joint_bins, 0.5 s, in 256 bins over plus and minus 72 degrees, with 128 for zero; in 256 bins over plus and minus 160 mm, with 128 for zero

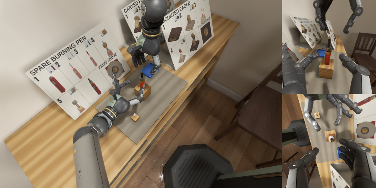R joints 80 21 -84 88 -84 -8 160, 549 -40 234, 4 14 -99, 100 -8 2, 55, tips 0 -37 146, 23 35 147, 0 35 147, -23 35 147. L joints 35 34 -57 68 -39 45 112, 554 35 164, 11 -99 -8, -99 -11 1, 53, tips 0 37 145, 23 -103 129, 0 -34 146, -23 -98 133. Torso joints 874. Base. Camera 266 284 717, 37 -37 -85, -75 -66 -5

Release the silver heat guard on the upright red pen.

140 111 108 111 128 140 121 112 128 128 128 128 128 128 128 128 128 128 128 128 128 128 128 128 128 128 128 107 128 128 128 128 128 128 128 128 128 128 128 128 128 128 128 128
